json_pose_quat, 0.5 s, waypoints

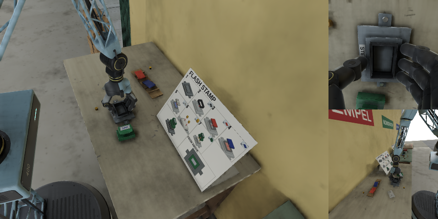R 466 313 844, 1 1 -100, 98 20 1, 56, tips 0 -41 176, 30 38 178, 0 38 178, -30 38 178. Base. Camera 423 -394 1616, 24 62 -75, 96 -28 8
{"arm": {"position": [0.466, 0.313, 0.844], "rotation": [0.001, 0.634, 0.774, 0.005], "gripper": 0.056, "thumb": [0.000, -0.041, 0.176], "index": [0.030, 0.038, 0.178], "middle": [0.000, 0.038, 0.178], "ring": [-0.030, 0.038, 0.178]}, "base": [0.000, 0.000, 0.000]}

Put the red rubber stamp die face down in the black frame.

{"arm": {"position": [0.491, 0.357, 0.886], "gripper": 0.057, "thumb": [0.000, -0.042, 0.176], "index": [0.030, 0.039, 0.178], "middle": [0.000, 0.039, 0.178], "ring": [-0.030, 0.039, 0.178]}}
